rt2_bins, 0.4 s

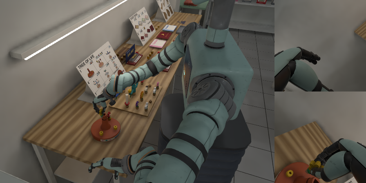R 449 -77 195, -2 1 -100, 99 -13 -2, 7, tips 13 29 104, 17 48 105, 3 48 106. L 348 263 206, 42 0 -91, -91 0 -42, 81, tips 13 10 103, 18 -89 104, 3 -90 105. Base. Camera 178 705 925, 9 -80 -60, -99 -11 0

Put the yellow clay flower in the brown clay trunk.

0 137 136 72 122 125 132 255 128 128 128 128 128 128 128 128 128 128 128 128 128 128 128 0 128 128 128 128 128 128 128 128 128 128 128 128
